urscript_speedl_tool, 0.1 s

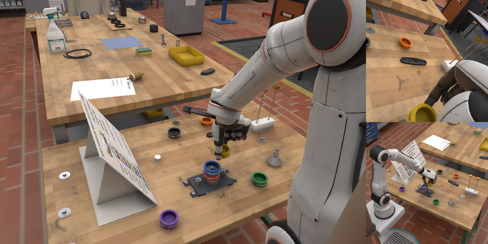R 154 595 745, 1 100 1, 38 -1 92, 33, tips 21 30 177, 21 103 178, 9 64 89, -15 61 79, -31 60 72. Base. Camera 725, 2 55 84, 100 -3 0

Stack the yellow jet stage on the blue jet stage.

speedl(in_tool([0.043, -0.108, 0.030, -0.03, 0.00, -0.08]), a=5)
rq_move(221)
set_thumb([0.000, 0.000, 0.000])
set_index([0.000, 0.000, 0.000])
set_middle([0.000, 0.000, 0.000])
set_ring([0.000, 0.000, 0.000])
set_little([0.000, 0.000, 0.000])
set_base([0.000, 0.000, 0.00])
